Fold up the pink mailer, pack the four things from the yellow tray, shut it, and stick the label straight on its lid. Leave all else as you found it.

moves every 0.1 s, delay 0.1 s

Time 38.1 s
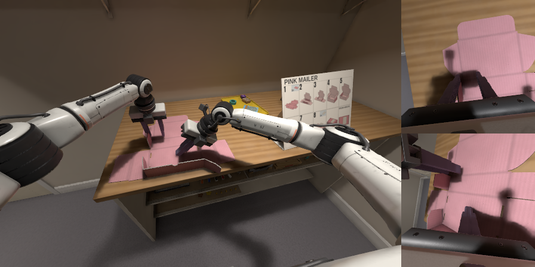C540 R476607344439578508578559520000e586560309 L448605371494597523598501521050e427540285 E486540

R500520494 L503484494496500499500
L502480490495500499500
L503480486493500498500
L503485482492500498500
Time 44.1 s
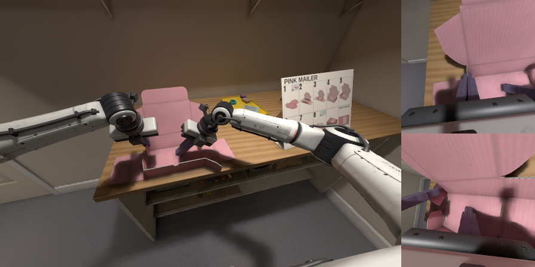C540 R476608344438578508578560520000e585561309 L445598348485584552596501526002e394541269 E486540

L500504497515498505500e494507495
L501504497515497505500
L501505497515496505500
L501504498513497504500
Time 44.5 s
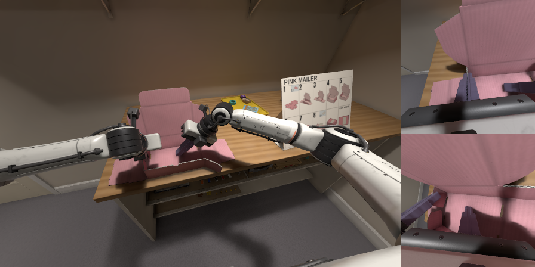C540 R476608345438578509578560520000e585561309 L446598346476567570595501531002e393545268 E486540

L500503498510497503500
L500503500507498502500
hold
hold
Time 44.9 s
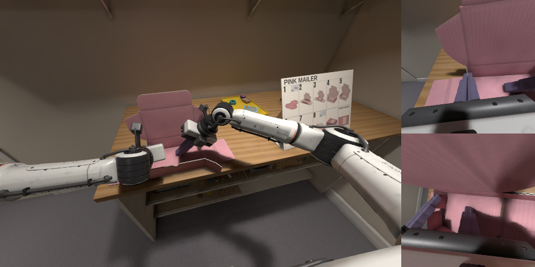C540 R476608345438578509578560520000e585561309 L446599344473559576594500534002e395548269 E486540

R501505494 L500505502500500502500
R503488493498499496500 L500508502501500504500
R513470489498499494500 L501511501500500505500
R525459487499498491500 L501513499498501505500
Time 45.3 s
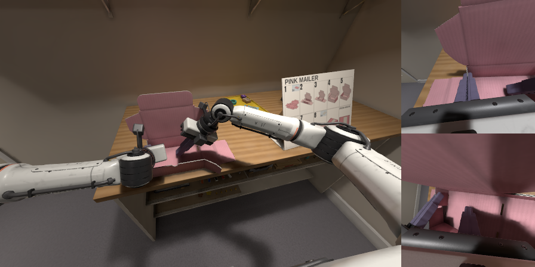C540 R479601341442581507581556520000e586556310 L447599345470555578594502534002e396549270 E486540

R534464481499497489500 L501513499497501504500
R539472475498497487500 L501513499
R540483468499497487500
R539494463499498488500
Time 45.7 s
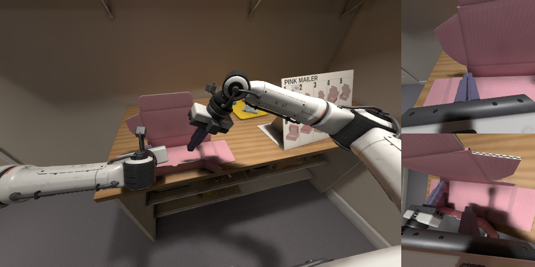C540 R497588328459591504589539524000e594546309 L447599345470554578594502535002e397550270 E486540

R537505462499499488500e520489491
R534515464499499489500 Le503498503
R526530477498499492500
R520541494498499495500
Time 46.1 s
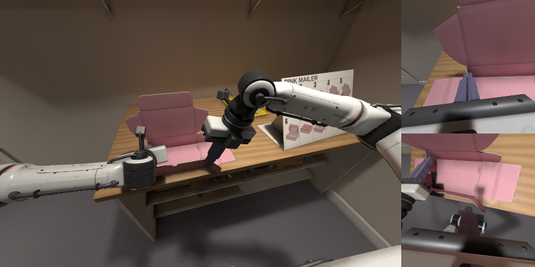C540 R510597316471596503593527524000e602544304 L447599345470554578594502535002e397548270 E486540

R519532513498499497500
R520515528498499498500 L501513499
R514506537
R505504540499500500500
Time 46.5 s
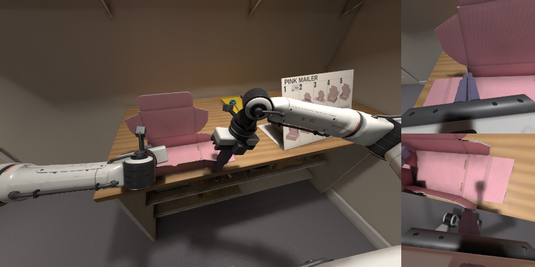C540 R516603326473596501593526525000e605548302 L447599345470554578594502535002e397548270 E486540

R491505538497500499500
R479508532496499498500
R469509522495498498500
R464508511495499499500
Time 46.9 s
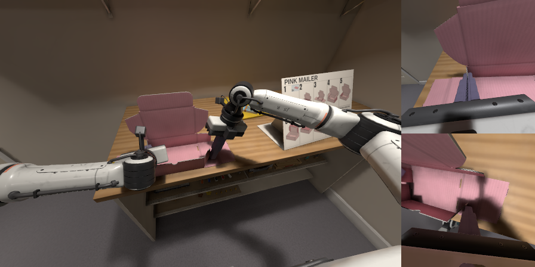C540 R508605339475597494593526525000e591549309 L447599345470554578594502535002e397548270 E486540

R463505498495499499500
R467503487496499499500
R475503483
R484502484500500500500
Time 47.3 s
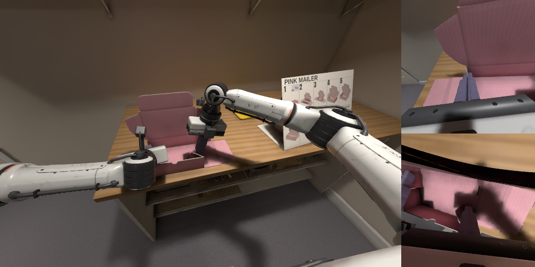C540 R495607335477596488593526525000e578550314 L447599345470554578594502535002e397548270 E486540

R493501490
R499501499
R511502513
R522501524501501501500
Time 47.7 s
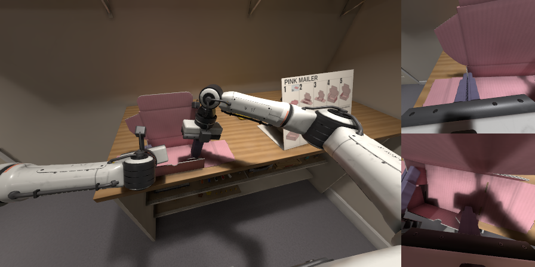C540 R495607334477596488593526525000e578550314 L447599345470554578594502535002e397548270 E486540

R531497531506502504500
R535493534510503507500e540493487
R534492538512505509500e540496484
R529493542512506510500
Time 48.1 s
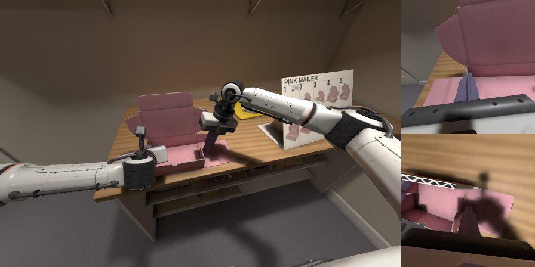C540 R509604349467594502592532524000e594549308 L447599345470554578594502535002e397549270 E486540

R524495545512505511500
R516497546512505512500
R497500542509505509500
R479502531506503505500
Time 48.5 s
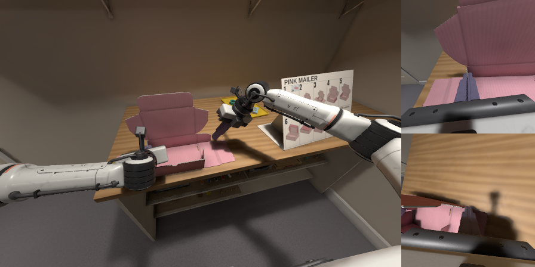C540 R514602368453586520588542523000e600552304 L447599345470554578594502535002e397549270 E486540

R476502503
R485502475
R490501463499500496500
R489502461497498492500
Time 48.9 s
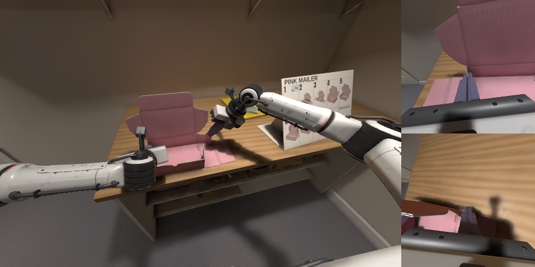C540 R507603362454586522588541523000e599552305 L447599345469554578594502535002e397549270 E486540

R479501467496497490500
R471501476495498490500
R466501488495498491500
R465503499496498493500
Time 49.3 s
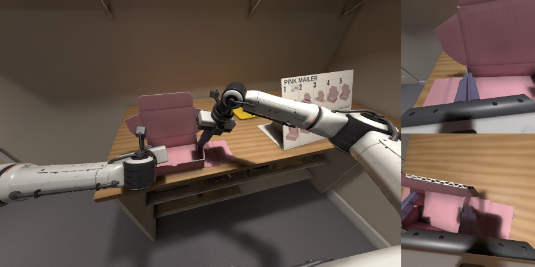C540 R496603351467593516593529524000e586549311 L447599345469554578594502535002e397549271 E486540

R471502507498499496500
R480501510
R490500508
R499501503
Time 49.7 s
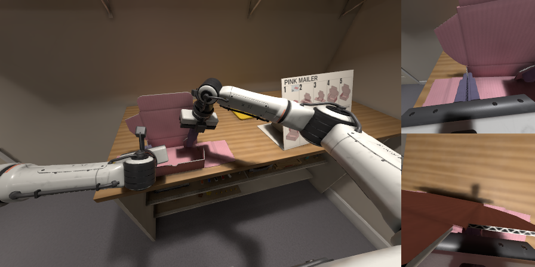C540 R487603353470595514594526524000e575548315 L447599345469554578594502535002e397549270 E486540

R512501497
R525501492500500502500
R536500494500500505500
R541499499499500507500
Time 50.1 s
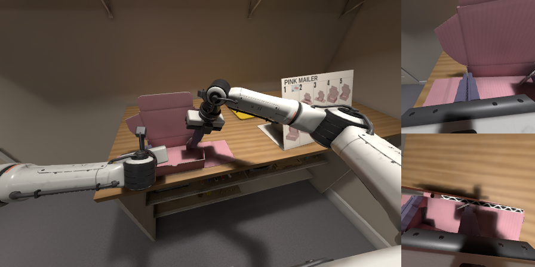C540 R497602351467593515592529524000e587549311 L447599345469554578594502535002e397549270 E486540

R542497502495499507500
R539495505493498506500
R530496505493498504500
R522498503494498502500
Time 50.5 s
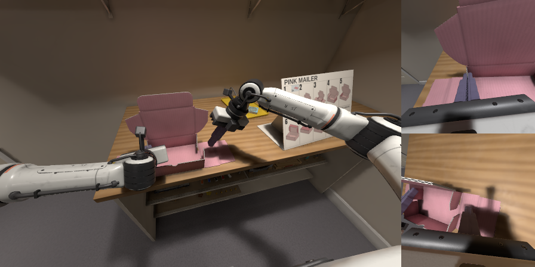C540 R513600352458590507589540524000e601550304 L447599345469554578594502535002e397549270 E486540

R512499502
R504500501499500500500
hold
hold
hold
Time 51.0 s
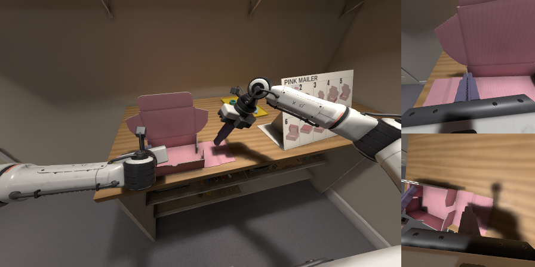C540 R517600352457590504588541523000e603550303 L447599345469554578594502535002e397549270 E486540

hold
R500502503
R499503503
hold
hold
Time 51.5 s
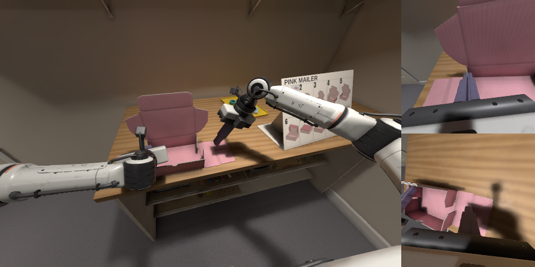C540 R516600352457590504588541523000e602550303 L447599345469554578594502535002e397549270 E486540

hold
R518503503498500502540 L500511499496501499500
R537505506496500503540 L499510498497500495500
R548507507495500504540 L497507498499500491500
R548507506495500504540e522497482 L495505497500500487500
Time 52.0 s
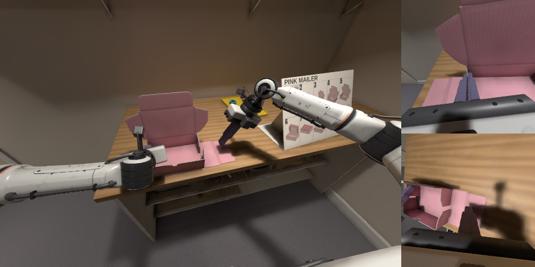C540 R527601354454589501587544522000e609551298 L446599345472555579594498535002e394549267 E486540

R541505506497501504540 L495503497500500487500
R530503504498500503535 L496502497499499491500
R510502500498500501500 L498502498499499495500
R491501498
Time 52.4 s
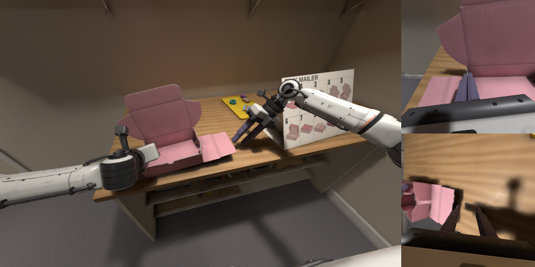C540 R543603355449586497584550519049e614549293 L444598344481558579592483535002e388550262 E486540

R483500497 L500502499500500499500
R483499497 L501502499500500500500
R482491496500500501500 L502502500498500505500
R479483495499500503500 L504502501497500510500
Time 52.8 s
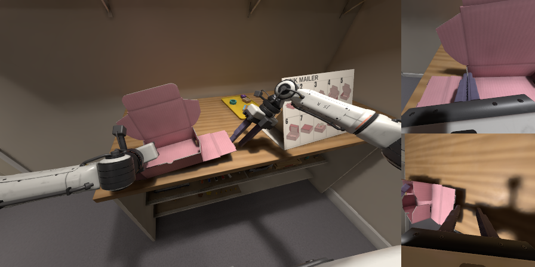C540 R536602354450586496585550519049e612550295 L444598344480558579592484535002e390550263 E486540

R475478495 L508502501497501511500e518494517
R472478495 L507502501498501509500
R472480494501500500500 L505502500499502504500
R472483493501500498500
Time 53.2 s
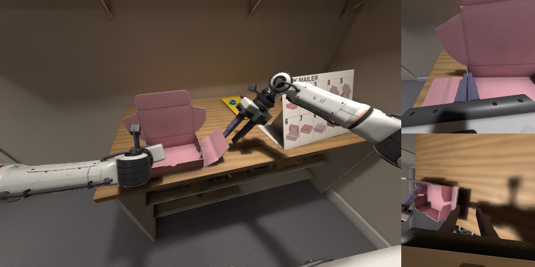C540 R524592351448585496583552519049e608548299 L446599344470557577593500536002e396548269 E486540

R471486493501500495500
R471490493501500493500 L503501500
R470494493502500492500
R471497494502500490500
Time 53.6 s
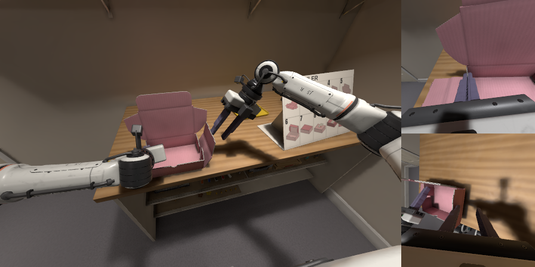C540 R513587349455589498587545519049e599545306 L446599344471557577593500536002e396548269 E486540

R473502494502500490500
R476508495502500491500
R481514496502500493500
R485518497502500493500
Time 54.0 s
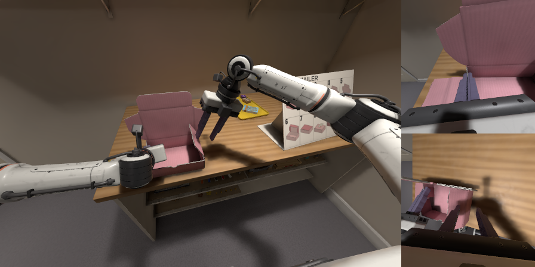C540 R502589346468595501593531520049e586542312 L446599344471557577594500535002e396548269 E486540

R489520498502500491500 L501502500
R492520499502500489500
R495522500503500487500
R498526500503499487500 L501501500499500500500
